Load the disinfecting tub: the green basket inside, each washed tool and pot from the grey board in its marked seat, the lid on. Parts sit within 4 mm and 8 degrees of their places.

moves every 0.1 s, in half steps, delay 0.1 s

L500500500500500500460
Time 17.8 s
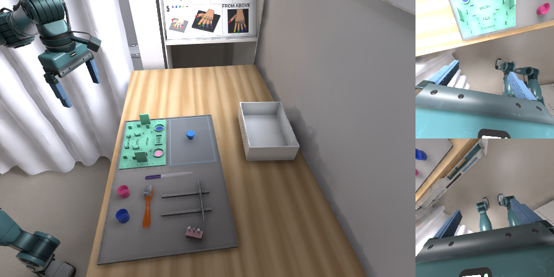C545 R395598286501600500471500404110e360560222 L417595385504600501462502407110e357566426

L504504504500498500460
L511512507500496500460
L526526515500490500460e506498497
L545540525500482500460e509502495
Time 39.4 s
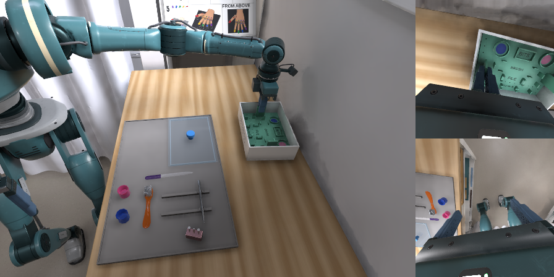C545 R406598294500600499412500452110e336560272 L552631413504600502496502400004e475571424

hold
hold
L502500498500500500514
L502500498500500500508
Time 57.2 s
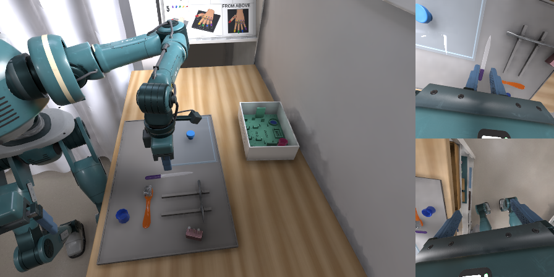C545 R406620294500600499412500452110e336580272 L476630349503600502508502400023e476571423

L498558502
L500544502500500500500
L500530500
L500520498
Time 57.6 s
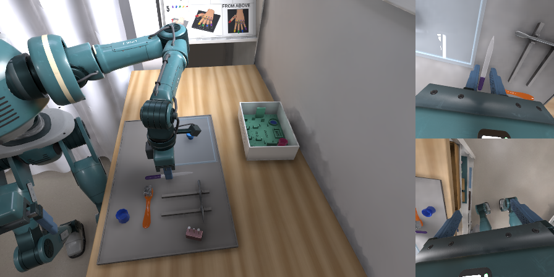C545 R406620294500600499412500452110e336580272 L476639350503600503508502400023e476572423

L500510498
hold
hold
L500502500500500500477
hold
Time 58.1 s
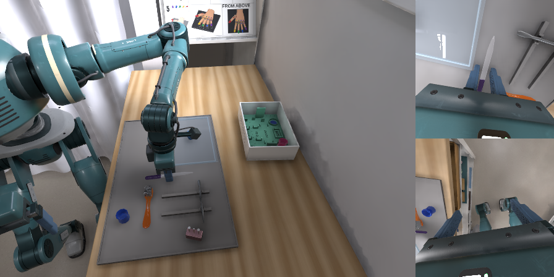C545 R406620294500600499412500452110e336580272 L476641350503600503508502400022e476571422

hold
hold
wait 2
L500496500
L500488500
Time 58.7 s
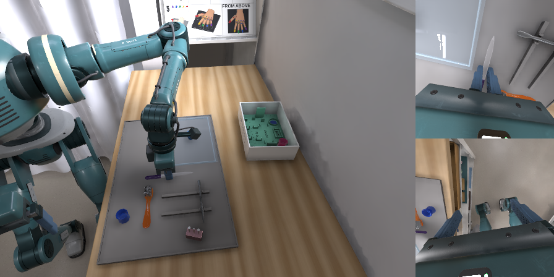C545 R406620294500600499412500452110e336580272 L476641350503600503508502400010e476571422

L500472500
L500452498
L500438498
L500432500
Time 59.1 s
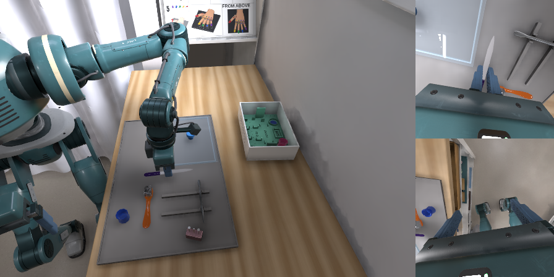C545 R406620294500600499412500452110e336580272 L475635349503600502508502400010e476571423

L498442500
L498460500
L500476500
hold
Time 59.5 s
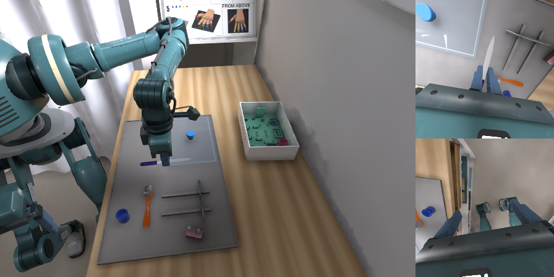C545 R406620294500600499412500452110e336580272 L475623349503600503508502400010e475567423

hold
hold
L509500505500494500500
L522500514500486498500
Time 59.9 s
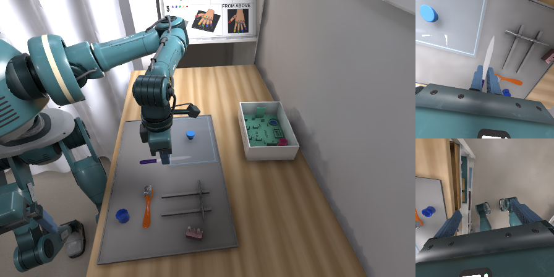C545 R406620294500600499412500452110e336580272 L475622349503600503508502400010e475567423

L543500525500476496500
L563502535499466494500e497620508
L582502545499452492500e489616509
L595502557501444490500e484574516
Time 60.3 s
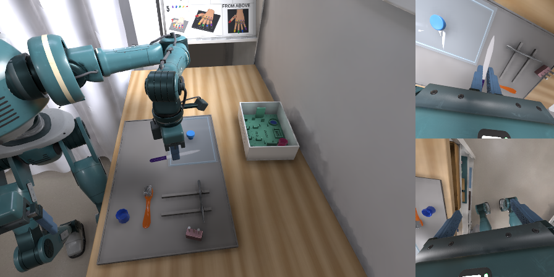C545 R406620294500600499412500452110e336580272 L483622354505600502524501403010e475584425

L600500561499442490500e483536524
L602500562497440488500e485512526
L602498562497440488500e488504522
L600498561495440489500e491506513
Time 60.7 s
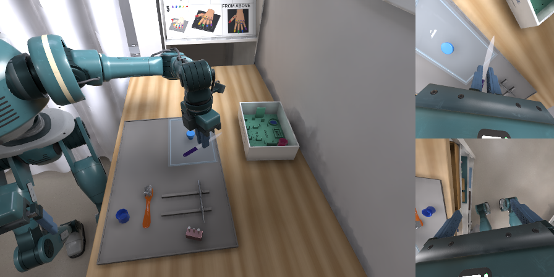C545 R406620294500600499412500452110e336580272 L502622367509600503560497420010e472594429

L602498558495440489500
L606502558492440487500
L606502558490442487500
L600502559490444487500
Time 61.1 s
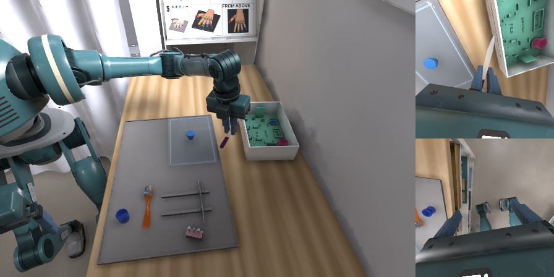C545 R406620294500600499412500452110e336580272 L522623379515599504587489453010e471596431

L589498554491448489500
L576498545493456491500
L554498532495470493500
L534496518497482492500
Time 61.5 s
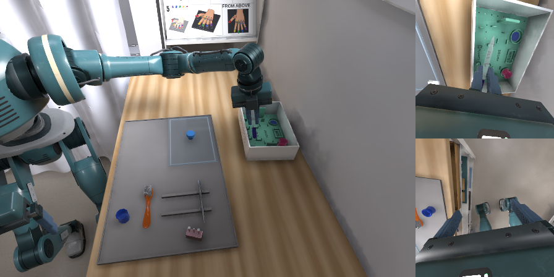C545 R406620294500600499412500452110e336580272 L539623390519598504598481489010e472594430

L517496508
L508498501
L502500500500500500500
hold
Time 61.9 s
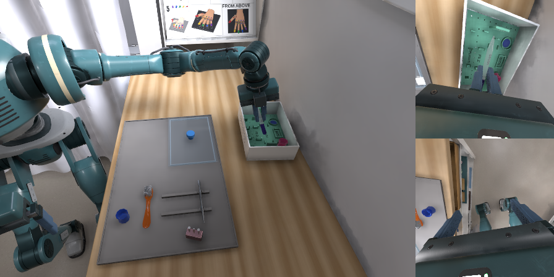C545 R406620294500600499412500452110e336580272 L544623392522597504598478497010e472592429

hold
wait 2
L500506498
L500516500
L500532500e495508507
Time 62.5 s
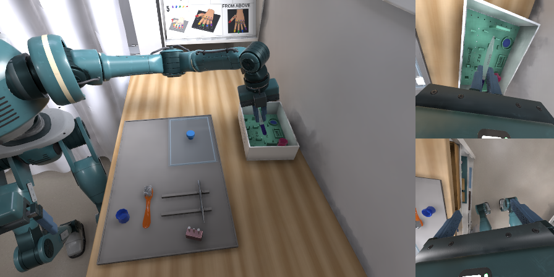C545 R406620294500600499412500452110e336580272 L544624392522598504598478497010e472593429

L502544500
L500546500
L500538500
L500526500
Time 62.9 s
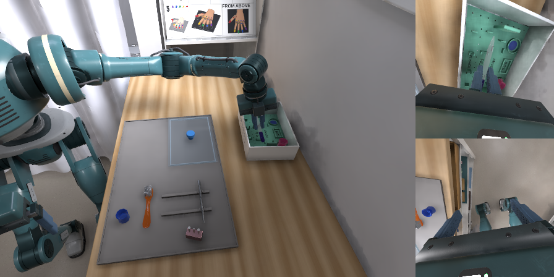C545 R406620294500600499412500452110e336580272 L544633392522598504598478497010e471596431

L500518500
L500512500
L500508500
L498504500
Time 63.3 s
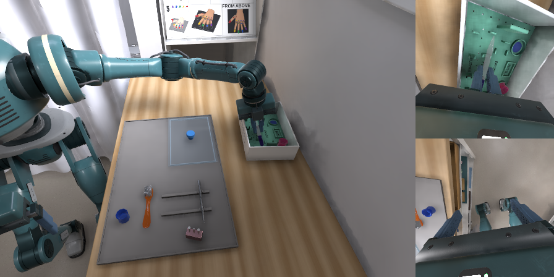C545 R406620294500600499412500452110e336580272 L544636392522598504598478497010e470597431

L496502498
L494500501
L494500501498500502500
L496502498500500514500
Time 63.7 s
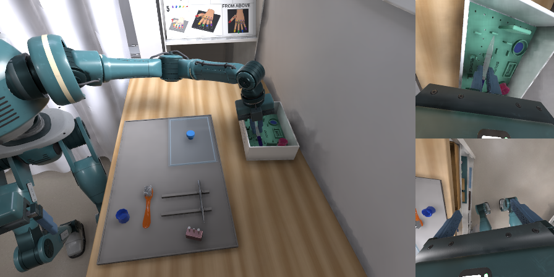C545 R406620294500600499412500452110e336580272 L543636392522598504598478497010e470598431

L498506498499500526500
L498504500500500532500
L496504502500500530500
L500500504500500520500e519402472
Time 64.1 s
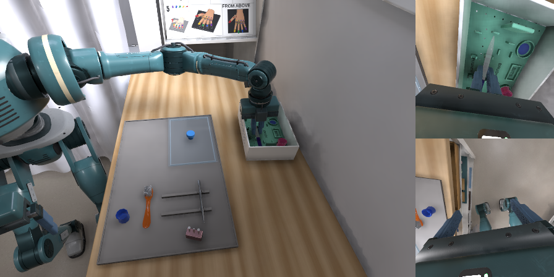C545 R406620294500600499412500452110e336580272 L542637392504600503600496497010e474589428

L504500502
L506504499498500502500
hold
L502500500
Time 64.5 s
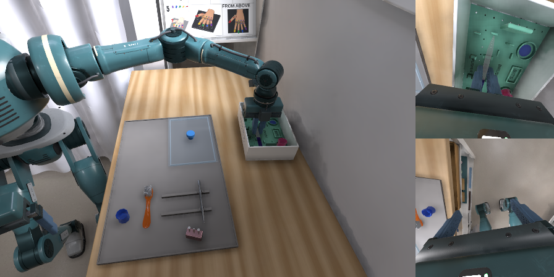C545 R406620294500600499412500452110e336580272 L542637393497600503600503497010e476575423

hold
hold
L502500500500500500515
L502500500500500500508
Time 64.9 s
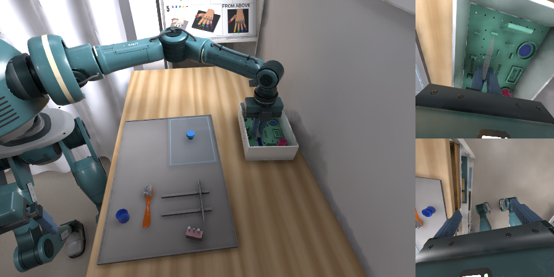C545 R406620294500600499412500452110e336580272 L543637392497600503600503497011e476574423

L500500500
hold
hold
L500492500
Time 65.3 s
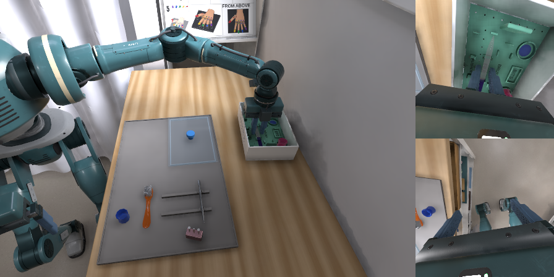C545 R406620294500600499412500452110e336580272 L543637393497600503600503497018e476574423

L500480500
L500460498
L500440498e500496500
L490434481502502500500e502488496
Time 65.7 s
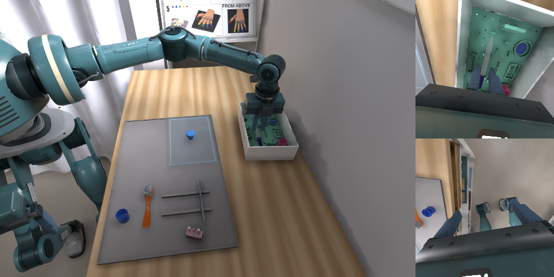C545 R406620294500600499412500452110e336580272 L543632392497600503600503497018e476574423

L475444459504502500532
L462462432506504499500
L452482415506506499500
L445496408506508499500
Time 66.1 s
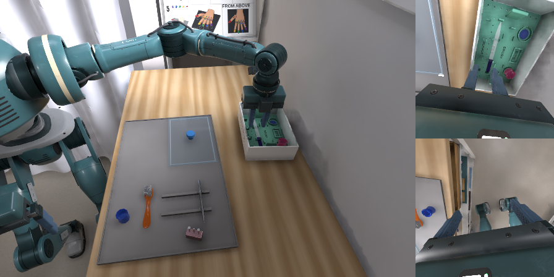C545 R406620294500600499412500452110e336580272 L537621382498600506600502495032e476570422

L442498404506508499500
L442498404506508499500
L443500406506508499500
L443504408506508499500
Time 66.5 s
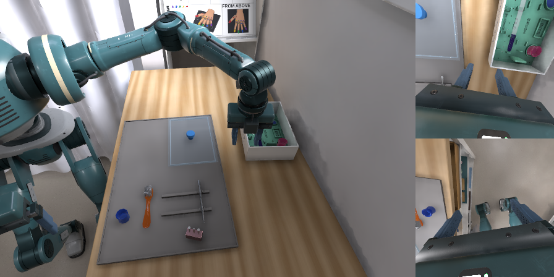C545 R406620294500600499412500452110e336580272 L526621363500599511599501489050e477561415

L443504406506508499500
L442504402506508501500
L442502402504508502500
L442500404504508500500
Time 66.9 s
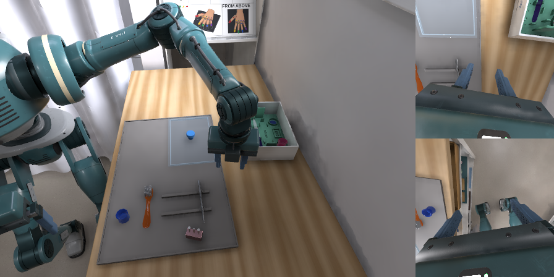C545 R406620294500600499412500452110e336580272 L514621343501599516599502483050e477553400

L440500404506508499500
L442500404506508499500
L444502402506508501500
L449504411504506502500
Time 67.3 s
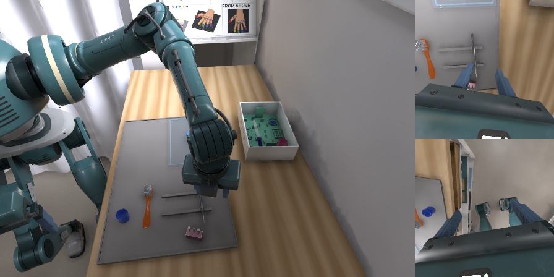C545 R406620294500600499412500452110e336580272 L502621323502598521597503478050e474548381

L455510423504506500500
L465510446502504500500
L478508466502504500500
L490504485
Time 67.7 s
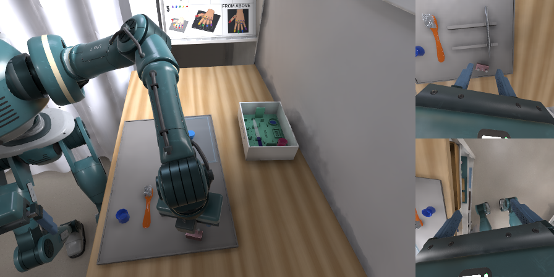C545 R406620294500600499412500452110e336580272 L493623309503597524597504474050e469548365

L497502492
hold
hold
hold
L502510500
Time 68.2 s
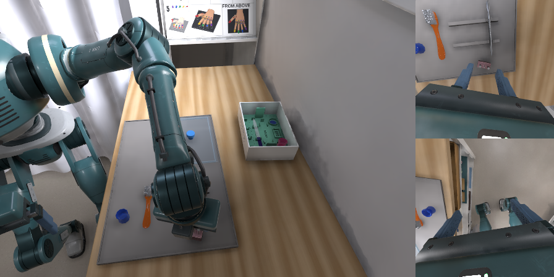C545 R406620294500600499412500452110e336580272 L493623307503597524596504474050e468549362

L502522500500498500500
L502540500
L502550500
L502548500
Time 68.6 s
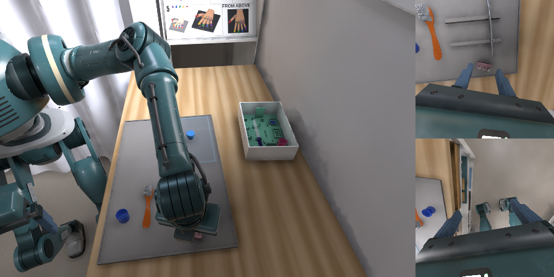C545 R406620294500600499412500452110e336580272 L493629307503597524597504475050e469551362

L502536500
L500526500
L500518500
hold
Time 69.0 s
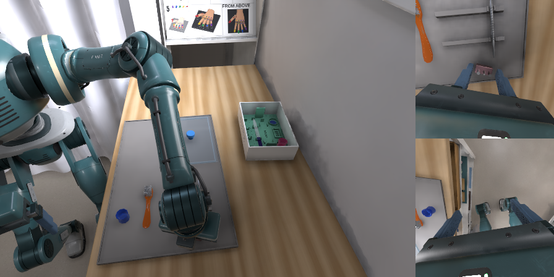C545 R406620294500600499412500452110e336580272 L493636307503597524597504475050e470555360

hold
hold
L500500500500500500481
hold
hold
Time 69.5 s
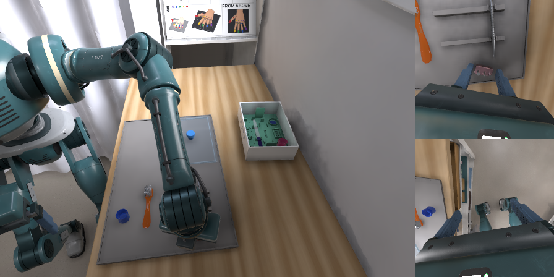C545 R406620294500600499412500452110e336580272 L493637307503597524597504474046e470555360

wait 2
L500500500500500500493
L500496500500500500504
L500488500
L500470500
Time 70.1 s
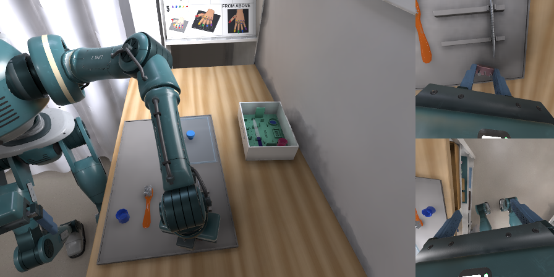C545 R406620294500600499412500452110e336580272 L493636307503597524597504474037e470555360

L502450500
L502436500
L500432500
L498444500
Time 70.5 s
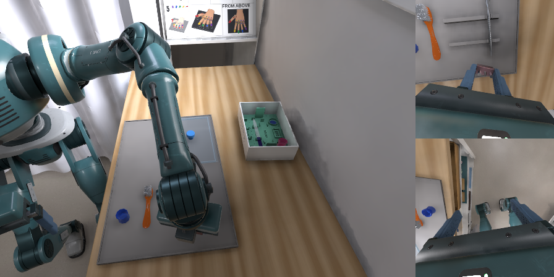C545 R406620294500600499412500452110e336580272 L494626307503597524597504474037e469551362

L498458498
L498478500
L500490500
hold
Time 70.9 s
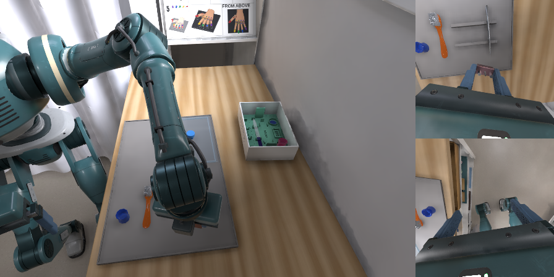C545 R406620294500600499412500452110e336580272 L493619307503597524597504474037e468547363

hold
hold
L507502507500504500500
L516502518498508498500
L529500537496516498500
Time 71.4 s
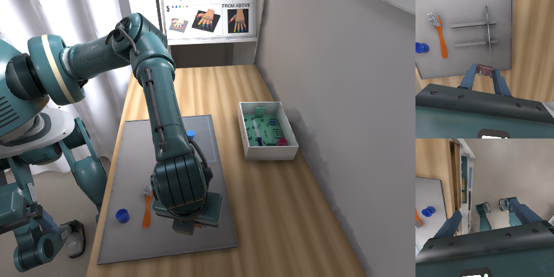C545 R406620294500600499412500452110e336580272 L494619308503597524596504473037e468547363

L541500554496524498500
L554500568496530496500
L564502577495534495500
L566500581497536494500e525516594
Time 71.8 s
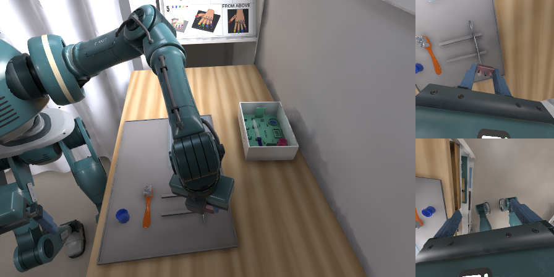C545 R406620294500600499412500452110e336580272 L504619320509598519590500456037e473547380

L566500583497538492500e523522590
L568500583497538492500
L568500583499538492500
L566500585501536492500
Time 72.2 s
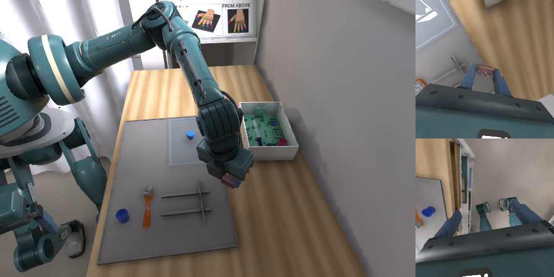C545 R406620294500600499412500452110e336580272 L517619335518597514576495436037e476550394

L565500587501536490500
L565500587501536490500
L564498585503536490500
L566498583503536490500
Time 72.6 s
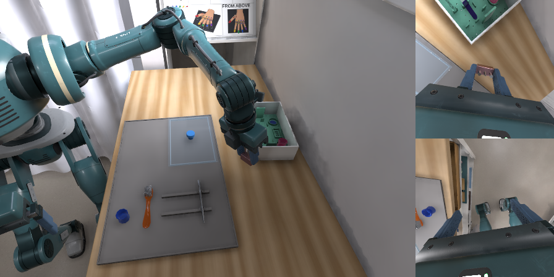C545 R406620294500600499412500452110e336580272 L532619352527596507556490418037e477559412

L566498583503536488500
L568498585505536487500
L566498585507536487500
L566498583507536487500e490584517
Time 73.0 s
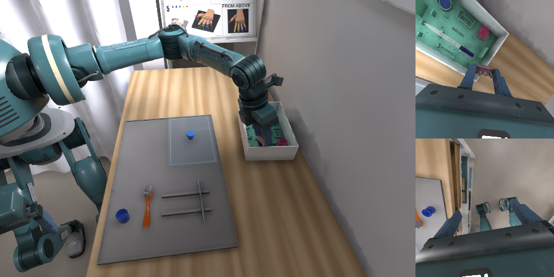C545 R406620294500600499412500452110e336580272 L546618369535594500532488406037e476576424

L564498583506534485500e489562513
L557498576508530485500e491540509
L550500565507526487500e495526505
L535498544505518491500e498508502
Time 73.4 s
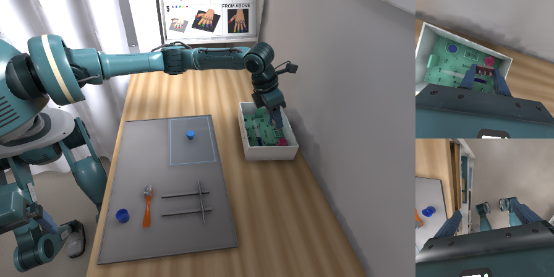C545 R406620294500600499412500452110e336580272 L559618385543590495507491401037e474590427

L521496528504510496500
L512496513
L505498505500502498500
L500500500
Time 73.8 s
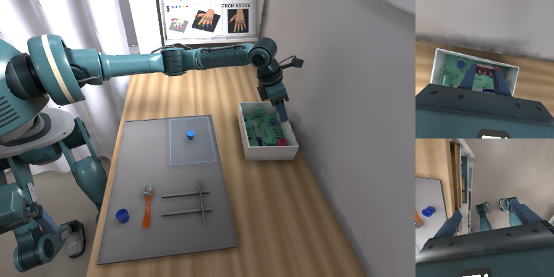C545 R406620294500600499412500452110e336580272 L565618391546588493497493400037e473590428

hold
hold
hold
hold
L500506500
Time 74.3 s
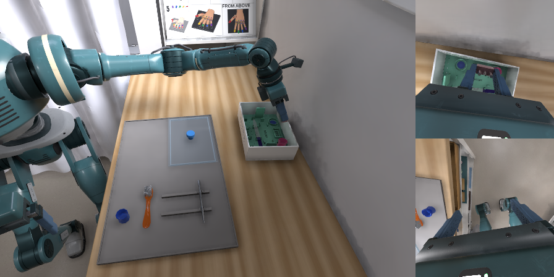C545 R406620294500600499412500452110e336580272 L565618391547588492497493400037e473591428

L498518500
L498536500
L498550500
L500552500
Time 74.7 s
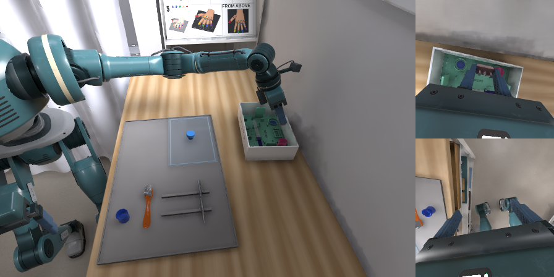C545 R406620294500600499412500452110e336580272 L564624391547588492497493400037e472595428

L500546500
L500532500
L498520500
L500512500
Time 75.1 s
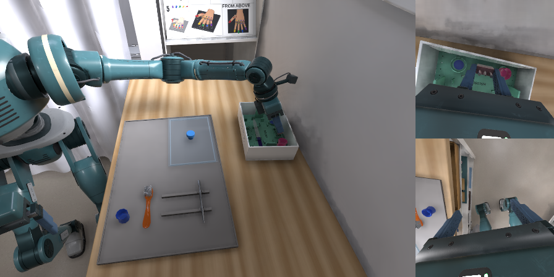C545 R406620294500600499412500452110e336580272 L564631392547588492497493400037e471598428

L500510500
L498506502
L495502505500498500500
L495500507
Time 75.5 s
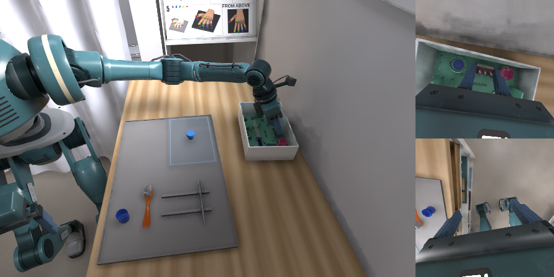C545 R406620294500600499412500452110e336580272 L564633392547588492497493400037e471599429

L495500505500500502500
L498504500505502511500
L499508492511502521500e526426483
L498506504511500525500e530388482
